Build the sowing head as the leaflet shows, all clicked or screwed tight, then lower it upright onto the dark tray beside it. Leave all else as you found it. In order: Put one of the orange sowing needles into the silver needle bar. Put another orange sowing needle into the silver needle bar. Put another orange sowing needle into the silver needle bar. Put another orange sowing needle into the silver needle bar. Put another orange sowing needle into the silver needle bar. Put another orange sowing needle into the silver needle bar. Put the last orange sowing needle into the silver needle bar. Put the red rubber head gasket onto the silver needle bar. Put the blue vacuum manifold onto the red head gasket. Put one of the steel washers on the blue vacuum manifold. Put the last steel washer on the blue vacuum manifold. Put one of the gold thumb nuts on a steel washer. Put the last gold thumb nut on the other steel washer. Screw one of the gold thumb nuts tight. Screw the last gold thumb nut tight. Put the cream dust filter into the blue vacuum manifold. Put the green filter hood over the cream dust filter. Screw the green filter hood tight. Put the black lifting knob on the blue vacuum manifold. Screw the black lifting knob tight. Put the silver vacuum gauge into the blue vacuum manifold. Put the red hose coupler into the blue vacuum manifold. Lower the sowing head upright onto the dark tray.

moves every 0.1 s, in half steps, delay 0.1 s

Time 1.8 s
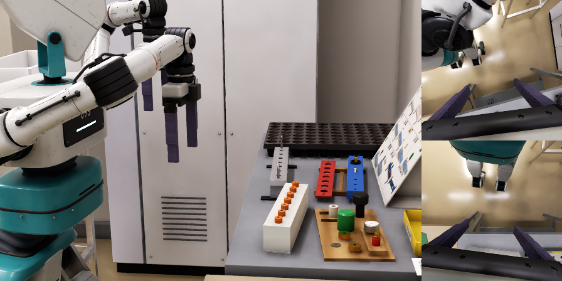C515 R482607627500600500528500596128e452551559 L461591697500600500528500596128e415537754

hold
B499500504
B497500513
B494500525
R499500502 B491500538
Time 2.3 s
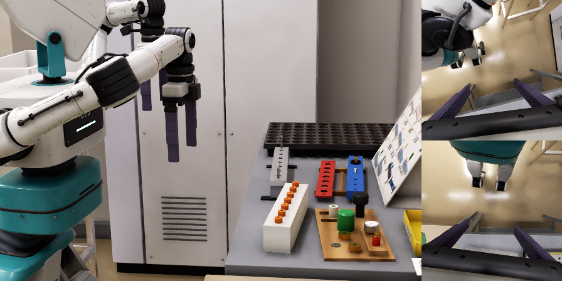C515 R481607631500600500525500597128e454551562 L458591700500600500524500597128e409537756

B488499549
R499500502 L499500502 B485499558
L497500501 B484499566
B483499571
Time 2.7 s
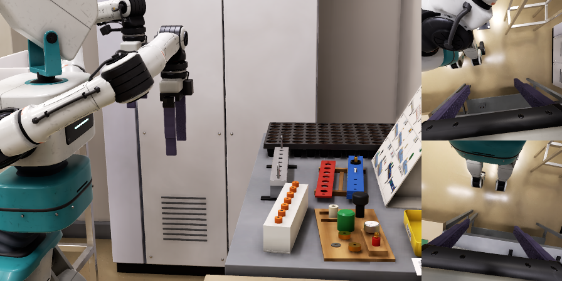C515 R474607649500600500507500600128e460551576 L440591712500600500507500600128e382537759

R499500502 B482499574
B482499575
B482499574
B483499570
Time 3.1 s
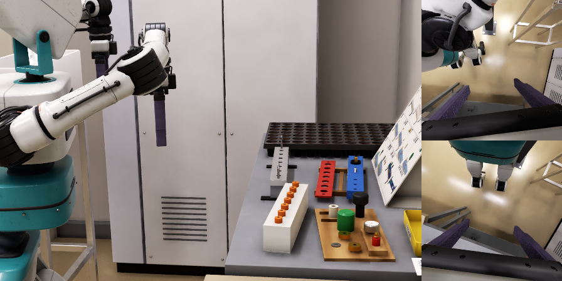C515 R462607670500600500484500599128e464551595 L414591723500600500484500599128e347538756

B484499564
B486499556
B489499546
R503500499 B492499535
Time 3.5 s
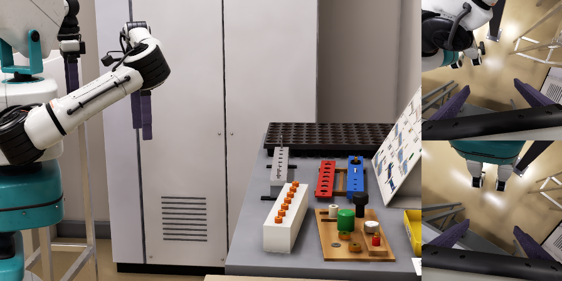C515 R449607683500600500467500595128e464551610 L392591727500600500467500595128e321538748

B495500523
B498500511
R501500498 L502500501 B502500506
B508500511
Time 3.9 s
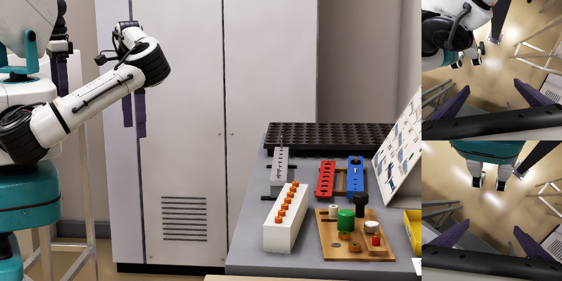C515 R446607686501600500463500593128e465551614 L387591728500600500463500593128e315537745

B516501522
B524501533
R501502503 B530501542
B536501550
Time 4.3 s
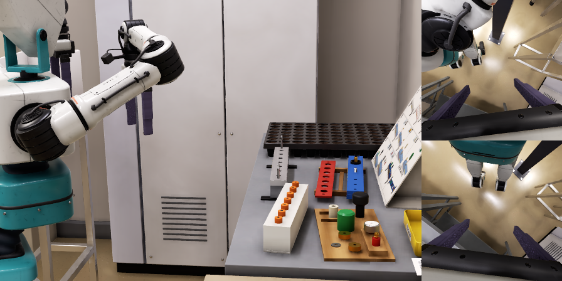C515 R450607697500600500454500589128e475551627 L387591734500600500454500589128e314537744

R499500502 B541502558
B546503565
L499500502 B549504570
B552504574
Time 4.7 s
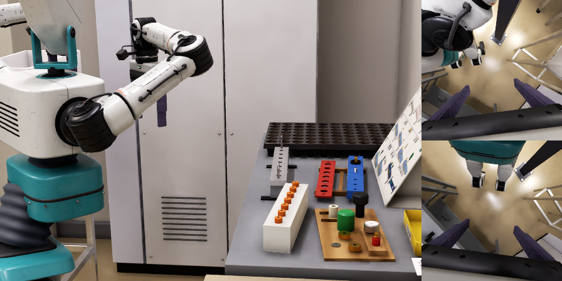C515 R454607722500600500438500578128e493551658 L386591745500600500438500578128e312537740

B554504576
B556504578
B556504579
B555504578
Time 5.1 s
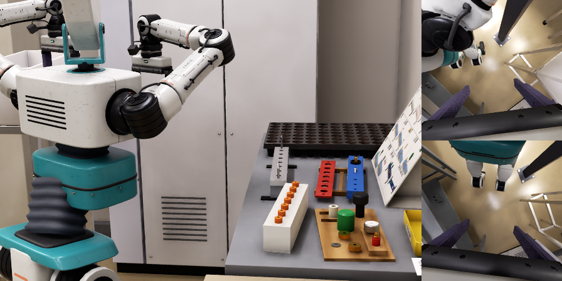C515 R453607752500600500421500561128e505551700 L381591758500600500421500561128e310537736

B553504575
B550503571
B547503566
B543502560
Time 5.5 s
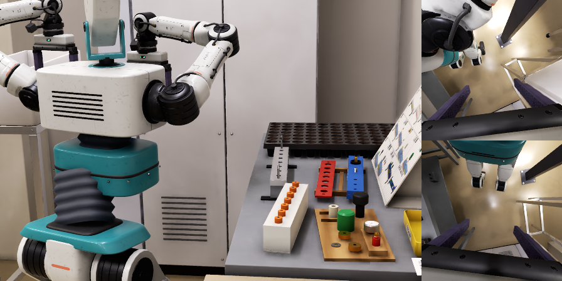C515 R445607779500600500410500543128e508551739 L374591769500600500409500542128e310537732

B538502553
B531501545
B525501536
L501500498 B518500526
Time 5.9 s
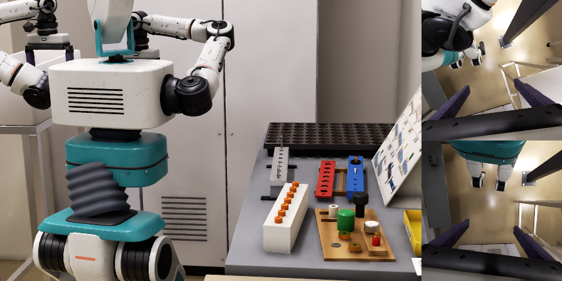C515 R437607795500600500404500529128e505551765 L368591775500600500404500529128e310537730

B512500516
R503500499
B501500498
B501500491
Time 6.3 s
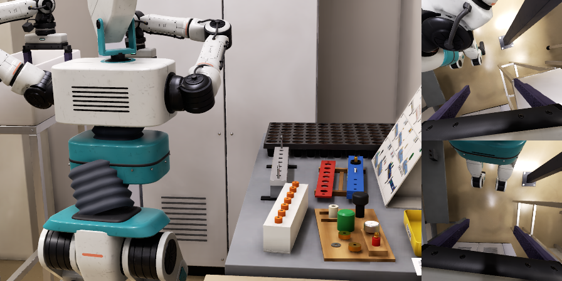C515 R436607798500600500404500527128e505551770 L367591777500600500404500527128e310537730

B503500484
B505500477
R502500501 L502500501 B507500471
L502500501 B509500465
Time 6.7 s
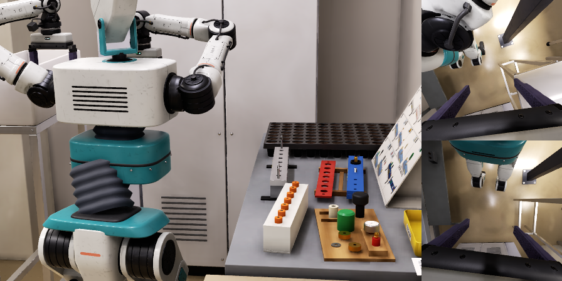C515 R443607799500600500406500533128e510551766 L373591782500600500406500533128e313537739

B510500460
B510499454
B511499448
B512499443
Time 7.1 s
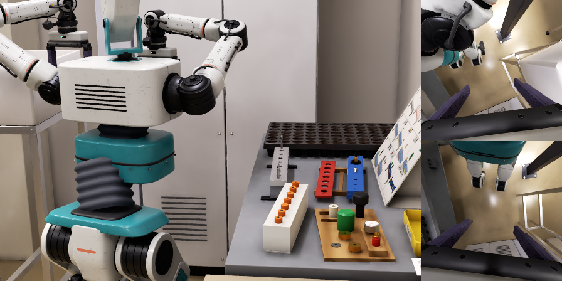C515 R458607800500600500411500546128e519551758 L386591793500600500411500546128e320537759

L502500501 B513499439
B514499435
R501500498 B515499430
B516499427
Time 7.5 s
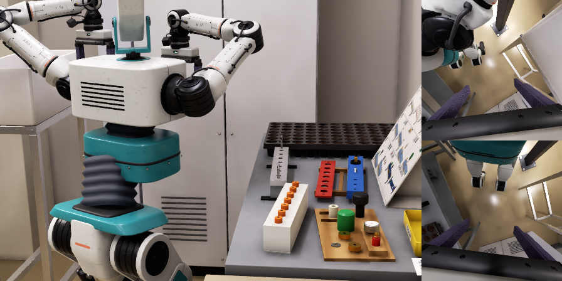C515 R478607798500600500422500563128e530551744 L407591806500600500422500563128e336537785

B517499424
B517499422
B517499419
B517499418
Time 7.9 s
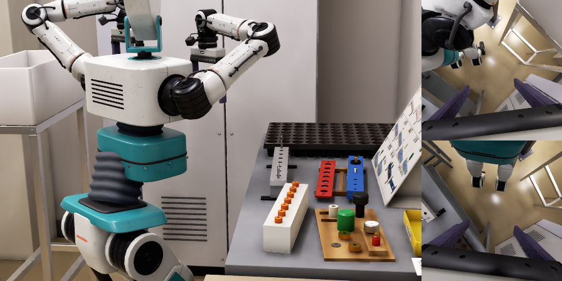C515 R502607790500600500440500580128e539551726 L434591815500600500439500580128e360537812

B518499417
L502500501 B518499417
R503500499 B518498417
B518498417
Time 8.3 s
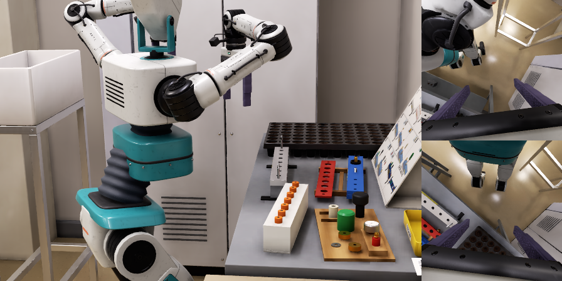C515 R524607776500600500462500592128e544551704 L465591817500600500462500592128e393537833

B518499418
B517499420
B517499423
L498500499 B516499425
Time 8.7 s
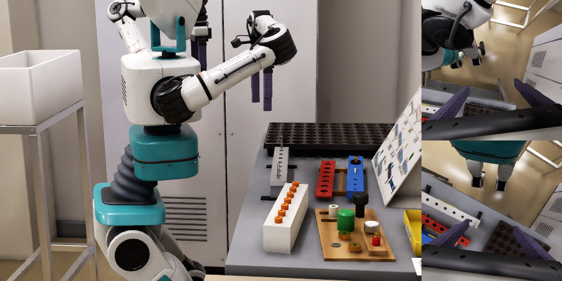C515 R541607757500600500486500599128e543551682 L494591811500600500486500599128e428537844

B515499428
B515499432
B514499436
R499500502 B513499440
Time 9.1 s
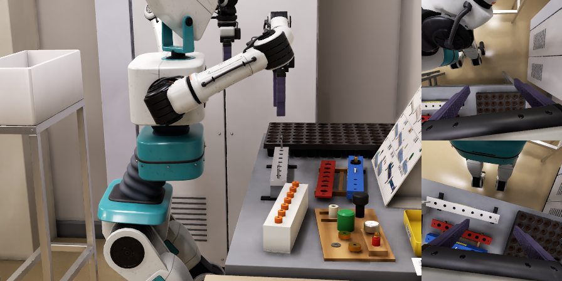C515 R552607737500600500507500600128e538551664 L518591801500600500507500600128e460537847

B512499445
B511500450
B510500455
B508500461
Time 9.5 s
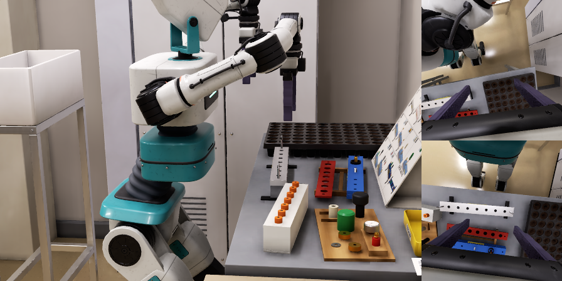C515 R557607722500600500523500597128e532551652 L533591790500600500522500597128e484537845

B507500467
L497500501 B506500474
L499500502 B505500480
B503500486
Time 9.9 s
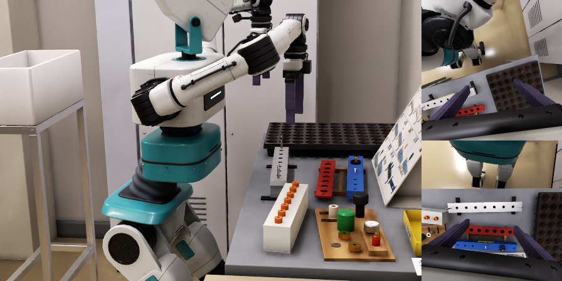C515 R559607713500600500531500595128e528551646 L541591783500600500531500595128e496537842

R499500502 B501500493
hold
L499500502
hold
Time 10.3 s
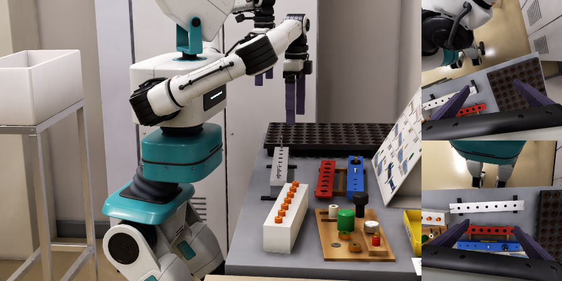C515 R559607713500600500532500595128e527551645 L541591782500600500532500595128e498537842

hold
R496500485500504500460 L513500500500490500500
R492502467500510500460 L530500497500476500500
R488504438500520500460 L557500493500456500500e524470474
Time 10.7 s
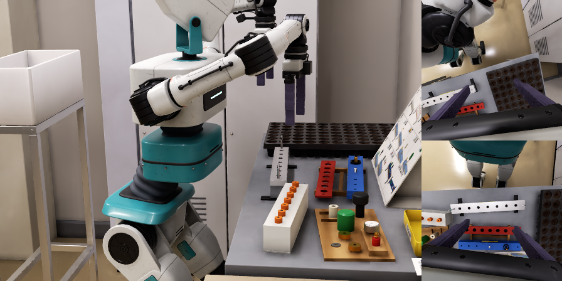C515 R558607709501600500535500594124e526551642 L545591782500600500523500597128e498535840

R484506411500530500460 L579500490500440500500e542468470
R480506392501536503460 L589500491500432500500e559476471
R475506385501538503460 L587500492501432498500e563486476
R474508382499538502460 L565500495501448498500e547492483
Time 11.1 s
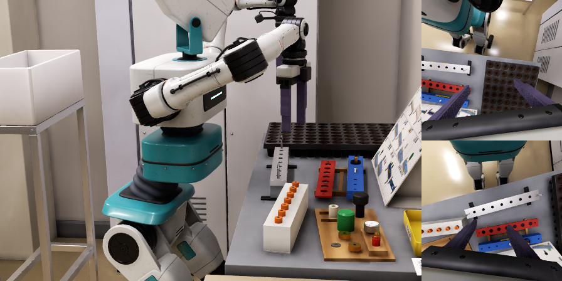C515 R554608687500600501558499581065e516553622 L563591781499600500475499597128e511530834

R474508382497538501465 L539500497499470497500e529498492
R476506383499538502500 L519498498499486497500e512502499
R476506383499538502500
R477506381499538502500
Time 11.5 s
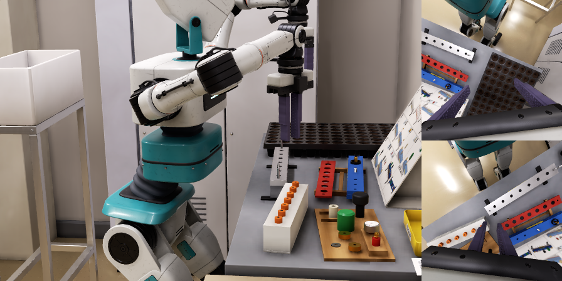C515 R549610661500600501579499561030e500557605 L568591780500600500461500592128e514529832

R477506381497538501500
R477508381497538501500e421520456
R477508381500538500500e422522463
R476506383500538500500e428524471
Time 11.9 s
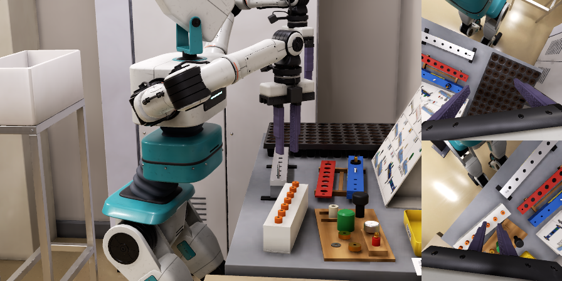C515 R544612634500600501594499535030e482563594 L568591780500600500461500592128e514529833

R476508383497538501500
R477506381497538501500
R477506381497538501500
R479506389497536501500
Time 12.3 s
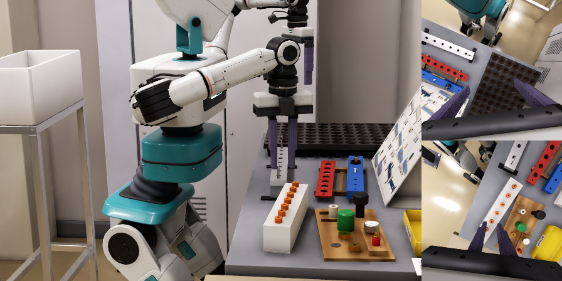C515 R538613608500600501600500507030e469569590 L568591780500600500461500592128e514529833

R481506403497532501500
R486504430498524499500
R493502456498514499500
R499500479
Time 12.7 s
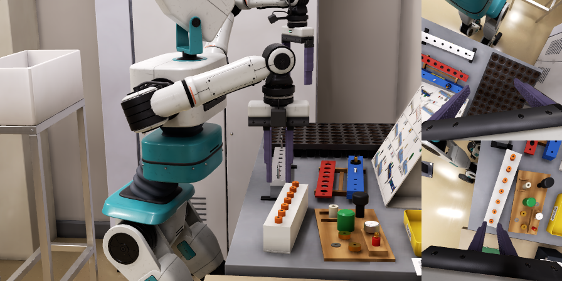C515 R535614592500600501599500488030e464571589 L568591780500600500461500592128e514529832

hold
hold
hold
R500500500
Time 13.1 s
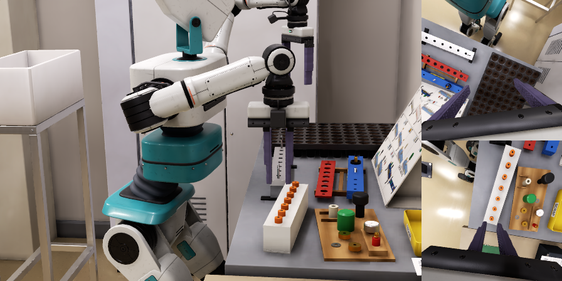C515 R535614591500600500599500488030e464571589 L568591780500600500461500592128e514529832

R500500500500502500500
hold
hold
R500514500
R500530500
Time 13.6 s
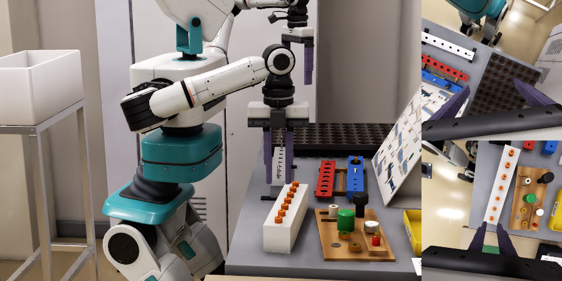C515 R535614591500600500599500487030e464572589 L568591780500600500461500592128e514529832

R498552499e487508498
R498568499
R500572500
R500570500
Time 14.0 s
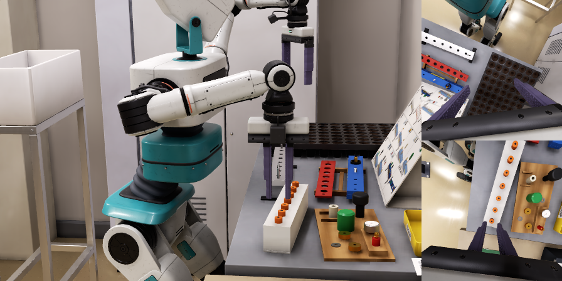C515 R535627591500600500599500487030e461575588 L568591780500600500461500592128e514529832

R498550499
R500530500
R500512500
R500504500
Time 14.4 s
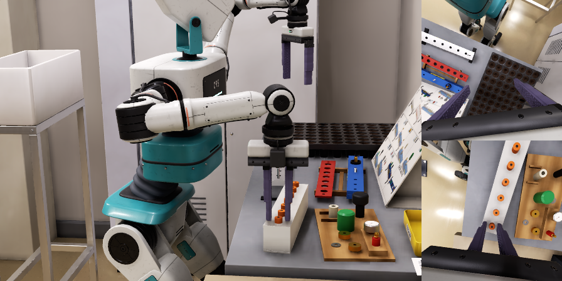C515 R535637591500600500599500487030e460577588 L568591780500600500461500592128e514529832

hold
R500500500500500500470
hold
hold
hold
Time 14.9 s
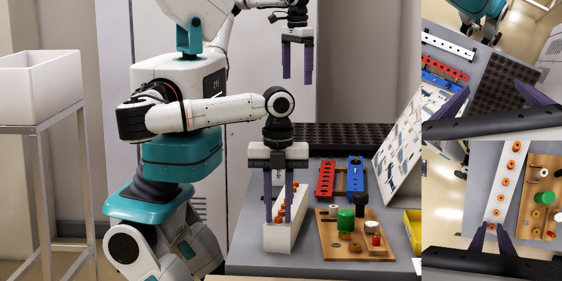C515 R535637591500600500599500487017e460577588 L568591780500600500461500592128e514529832

hold
hold
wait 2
R500484500
R500464500
